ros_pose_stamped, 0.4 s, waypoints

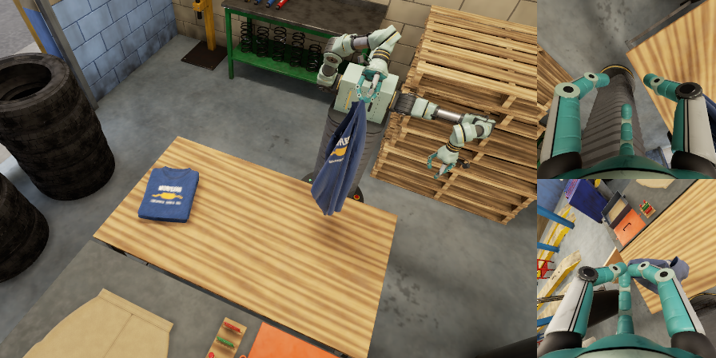R 540 31 825, 79 1 -61, -59 -27 -76, 0, tips 0 -8 144, 5 7 144, -5 0 142. L 358 450 420, 8 0 -100, 100 0 8, 56, tips 0 36 147, 31 -18 147, -31 -18 147. Base. Camera 1591 62 1604, -57 -21 -80, -40 91 4
right_pose: {position: {x: 0.5398, y: 0.0308, z: 0.8254}, orientation: {x: -0.718, y: 0.540, z: -0.348, w: 0.268}}
right_gripper: {position: 0.0000}
right_thumb: {thumb_x: 0.0000, thumb_y: -0.0077, thumb_z: 0.1443}
right_index: {index_x: 0.0054, index_y: 0.0073, index_z: 0.1435}
right_middle: {middle_x: -0.0054, middle_y: -0.0003, middle_z: 0.1421}
left_pose: {position: {x: 0.3575, y: 0.4500, z: 0.4200}, orientation: {x: 0.708, y: 0.705, z: 0.028, w: 0.027}}
left_gripper: {position: 0.0560}
left_thumb: {thumb_x: 0.0000, thumb_y: 0.0358, thumb_z: 0.1468}
left_index: {index_x: 0.0312, index_y: -0.0179, index_z: 0.1469}
left_middle: {middle_x: -0.0314, middle_y: -0.0181, middle_z: 0.1468}
base: {forward: 0.0000, left: 0.0000, turn_left: 0.000}

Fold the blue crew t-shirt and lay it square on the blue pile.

right_pose: {position: {x: 0.5394, y: 0.0436, z: 0.8234}, orientation: {x: -0.750, y: 0.495, z: -0.331, w: 0.288}}
right_gripper: {position: 0.0364}
right_thumb: {thumb_x: 0.0000, thumb_y: 0.0200, thumb_z: 0.1235}
right_index: {index_x: -0.0254, index_y: -0.0146, index_z: 0.1113}
right_middle: {middle_x: 0.0256, middle_y: -0.0151, middle_z: 0.1121}
left_pose: {position: {x: 0.3574, y: 0.4501, z: 0.4200}, orientation: {x: 0.708, y: 0.705, z: 0.027, w: 0.027}}
left_gripper: {position: 0.0564}
left_thumb: {thumb_x: 0.0000, thumb_y: 0.0359, thumb_z: 0.1468}
left_index: {index_x: 0.0316, index_y: -0.0180, index_z: 0.1470}
left_middle: {middle_x: -0.0319, middle_y: -0.0179, middle_z: 0.1466}
